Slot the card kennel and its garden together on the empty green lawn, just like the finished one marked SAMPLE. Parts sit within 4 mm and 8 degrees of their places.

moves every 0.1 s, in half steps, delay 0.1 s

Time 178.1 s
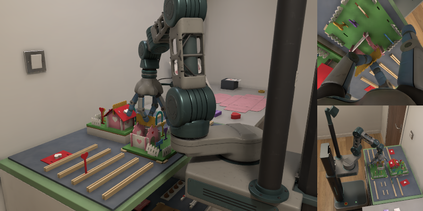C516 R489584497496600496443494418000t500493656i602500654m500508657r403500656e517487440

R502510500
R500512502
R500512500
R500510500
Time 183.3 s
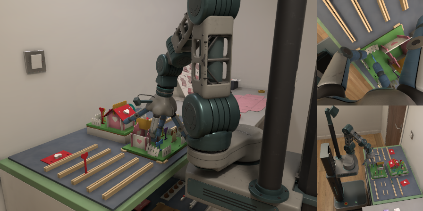C516 R498594473481597513543497590027t500477657i624500638m500523658r376500639e533486412

R502532493500522508500e505504513
R501524498500506502500e499502513
hold
hold
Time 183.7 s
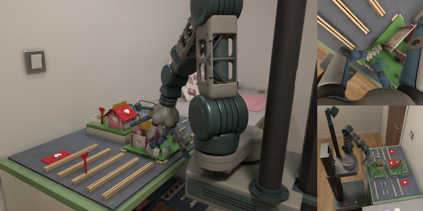C516 R498600471478596515557500582027t500477657i624500638m500523658r376500639e533486414

hold
hold
hold
R500510500497500497500
R500522500497500495500
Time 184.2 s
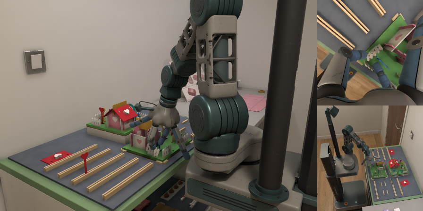C516 R498600471478596515557500582027t500477657i624500638m500523658r376500639e533487415

R498528500e494508524
R500526500e499508521
R502520500e498506517
R500516502e497504513
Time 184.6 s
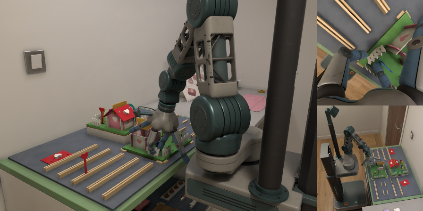C516 R498605471480597514557500582027t500477657i624500638m500523658r376500639e531488420

R500510500
hold
R500500500
hold
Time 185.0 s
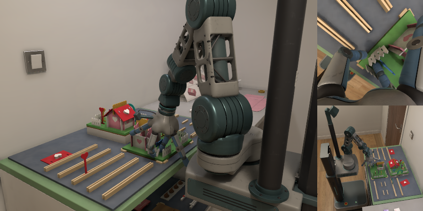C516 R499607471480597514557500582027t500477657i624500638m500523658r376500639e531488421

hold
hold
Rt500505500m500494500
hold
Rt500505500m500494500
